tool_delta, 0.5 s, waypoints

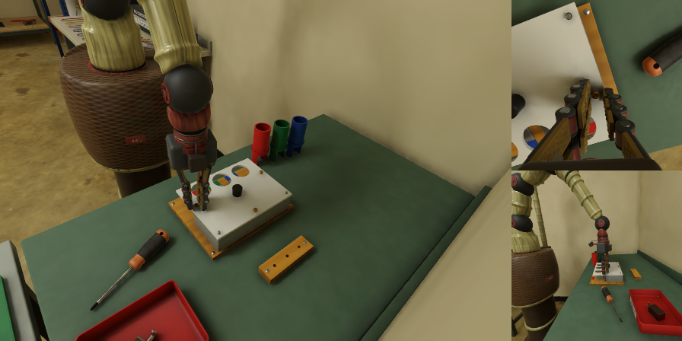R -100 496 464, 0 100 0, -91 0 -41, 15. Base. Camera 581, 6 64 76, 100 -9 0

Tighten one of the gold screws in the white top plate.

R501499499500500364501 B500500500
